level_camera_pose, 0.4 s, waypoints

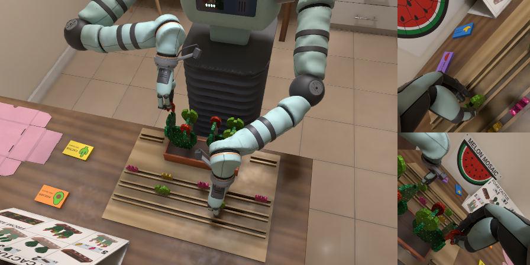R -125 681 569, 0 100 4, -31 4 -95, 5, tips 13 31 104, 18 48 105, 4 49 105. L 5 859 336, 8 96 26, 26 -27 93, 22, tips 13 -22 104, 18 -57 106, 3 -56 105. Base. Camera 934, -5 83 56, 100 6 0
R469670392500600504469504405005t500500500i500500500m500500500 L501715334508596526526473593022t500500500i500500500m500500500 B500500500

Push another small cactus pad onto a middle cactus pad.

R469673392498600500468499405002t501502500i500499500m500499500 L501719334507596525526474593009t500494500i500508499m500506500
